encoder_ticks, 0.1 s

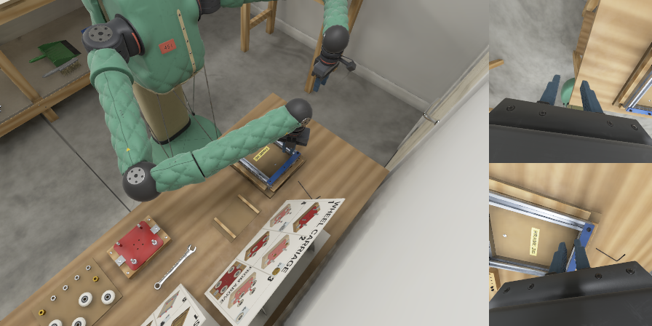R joints 83 29 -78 101 85 -99 -49, 770 -18 92, 0 0 -100, 87 49 1, 16. L joints 89 57 -79 116 -86 99 59, 691 272 152, -1 0 -100, -1 -100 0, 40. Torso joints 595. Base. Camera 1018 -549 974, -32 37 -87, 74 67 2
2990,2379,1160,3194,3010,924,1490,16,3062,2693,1145,3366,1066,3174,2719,40,595,0,0,2048

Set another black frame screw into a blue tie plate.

2983,2438,1172,3263,3023,914,1500,16,3062,2693,1145,3366,1066,3174,2718,40,595,0,0,2048
